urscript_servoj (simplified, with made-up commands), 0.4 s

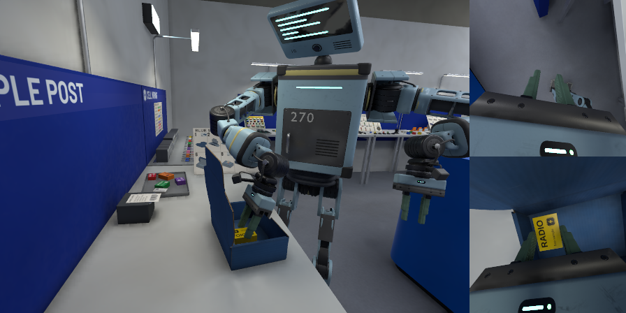R joints 79 15 -99 75 55 -82 116, 524 -122 85, 26 -28 -93, -75 -67 -1, 47. L joints 81 75 -103 133 52 -66 67, 328 323 139, 27 -1 -96, -1 -100 0, 30. Torso joints 519. Base. Camera 1091 87 460, -89 -39 -25, -41 91 3
right: servoj([1.3780, 0.2685, -1.7196, 1.3145, 0.9583, -1.4288, 2.0307])
right: rq_move(147)
left: servoj([1.4185, 1.3114, -1.7987, 2.3176, 0.9118, -1.1434, 1.1653])
left: rq_move(185)
set_torso([0.519])
set_base([0.000, 0.000, 0.0000])

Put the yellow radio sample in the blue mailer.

right: servoj([1.3180, 0.2273, -1.7664, 1.2071, 0.9244, -1.3358, 2.0222])
right: rq_move(155)
left: servoj([1.4199, 1.3117, -1.7975, 2.3199, 0.9114, -1.1452, 1.1666])
set_base([0.000, 0.000, 0.0001])
